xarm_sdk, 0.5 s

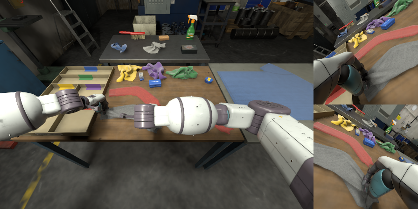R 562 32 826, -1 0 -100, 96 -27 -1, 0, tips 22 57 149, 31 66 153, 6 67 153. L 631 321 826, 0 0 -100, -100 9 0, 0, tips 22 -51 151, 31 -69 155, 6 -66 153. Base. Head 0 50. Camera 205 0 1407, 64 0 -77, 0 -100 0
right.set_servo_cartesian([562.0, 31.7, 825.7, -179.4, 0.1, 74.2])
right.set_gripper_position(0)
right.move_thumb(22.1, 57.2, 149.4)
right.move_index(30.6, 66.0, 152.5)
right.move_middle(5.6, 66.8, 152.5)
left.set_servo_cartesian([631.3, 321.1, 826.3, -179.9, -0.1, -94.9])
left.set_gripper_position(0)
left.move_thumb(22.3, -50.8, 151.2)
left.move_index(30.6, -69.2, 154.7)
left.move_middle(6.4, -66.1, 152.8)
base.move(0.0, 0.0, 0.0)
head.move(0.1, 50.4)

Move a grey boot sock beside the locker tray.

right.set_servo_cartesian([561.6, 31.7, 825.5, -179.4, 0.1, 74.2])
right.set_gripper_position(85)
right.move_thumb(21.3, 41.9, 153.6)
right.move_index(30.3, 73.9, 154.8)
right.move_middle(5.6, 73.8, 154.5)
left.set_servo_cartesian([631.6, 321.7, 825.0, -179.9, -0.1, -94.9])
left.set_gripper_position(92)
left.move_thumb(21.4, -41.5, 153.6)
left.move_index(29.7, -75.4, 154.4)
left.move_middle(5.3, -74.1, 154.9)
base.move(0.0, -0.1, 0.0)
head.move(-0.1, 50.3)
